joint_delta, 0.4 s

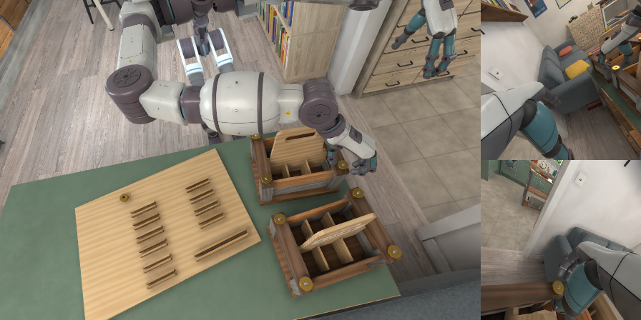R joints 129 13 -89 77 78 -56 21, 868 199 917, 4 1 -100, 68 73 3, 41, tips 21 27 153, 34 88 154, 9 88 154. L joints 83 72 -13 110 72 -93 24, 679 498 1046, 0 1 -100, -100 -1 0, 119, tips 21 14 152, 30 -130 154, 6 -130 154. Torso joints 280. Camera 1088 -155 1523, -49 11 -86, 34 94 -7

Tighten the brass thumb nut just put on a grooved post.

R440466602371721426001499t500500500i500500500m500499500 L499501501500501500500500
